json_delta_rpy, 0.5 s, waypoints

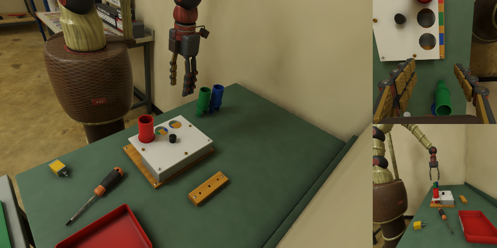R 452 275 217, 0 0 -100, -96 -30 0, 68. Base. Camera 1033 8 581, -68 36 -64, 40 91 9

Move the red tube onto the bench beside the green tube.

{"arm": {"position": {"x": 58.9, "y": -130.2, "z": -6.0}, "rotation": {"roll": -0.6, "pitch": -0.2, "yaw": 0.0}}, "base": {"forward": 0.2, "left": -0.1, "turn_left": 0.0}}
